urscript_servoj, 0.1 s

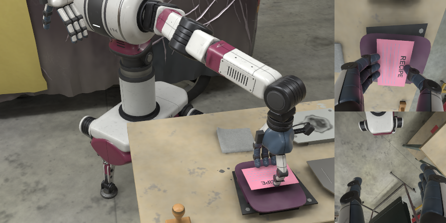R joints 152 3 85 83 -46 -93 -11, 454 79 294, 0 0 -100, 0 100 0, 126, tips 0 -75 145, 23 74 147, 0 74 147, -23 74 147. L joints 129 41 -74 43 57 -83 146, 440 792 73, 0 0 -100, 71 71 0, 53, tips 0 40 145, 23 -31 146, 0 -31 146, -23 -30 147. Torso joints 122. Camera 1199 1019 800, -66 -48 -58, -58 82 -2
servoj([2.6468, 0.0491, 1.4815, 1.4502, -0.7994, -1.6245, -0.1834]) # right
rq_move(0) # right
set_thumb([0.000, -0.075, 0.145]) # right
set_index([0.023, 0.074, 0.147]) # right
set_middle([0.000, 0.074, 0.147]) # right
set_ring([-0.023, 0.074, 0.147]) # right
servoj([2.2455, 0.7108, -1.2914, 0.7462, 0.9927, -1.4462, 2.5493]) # left
rq_move(149) # left
set_thumb([0.000, 0.040, 0.145]) # left
set_index([0.023, -0.031, 0.146]) # left
set_middle([0.000, -0.031, 0.146]) # left
set_ring([-0.023, -0.030, 0.147]) # left
set_torso([0.122])

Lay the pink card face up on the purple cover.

servoj([2.2414, 0.7065, -1.2864, 0.7590, 0.9950, -1.4332, 2.5442]) # left
rq_move(179) # left
set_thumb([0.000, 0.031, 0.143]) # left
set_index([0.023, -0.027, 0.146]) # left
set_middle([0.000, -0.025, 0.146]) # left
set_ring([-0.023, -0.026, 0.146]) # left
